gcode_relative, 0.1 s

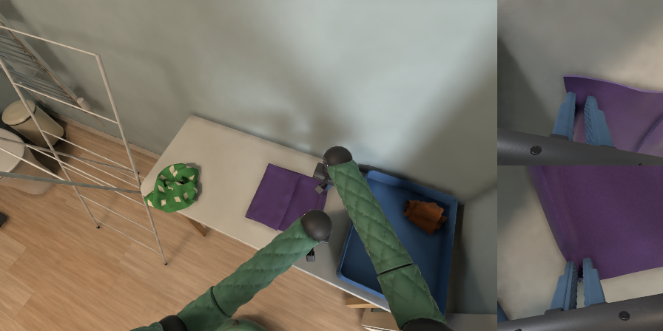R 837 -63 16, 0 1 -100, 0 100 1, 9. L 646 -70 17, 17 0 -99, 0 100 0, 13. Base. Camera 368 -44 953, 41 27 -87, 43 -90 -8

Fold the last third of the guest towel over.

T1 G91 G1 X0.8 Y1.0 Z0.1 A0.0 B0.0 C0.0 S6.4
T2 G91 G1 X0.1 Y1.4 Z0.0 A0.0 B0.0 C0.0 S6.4
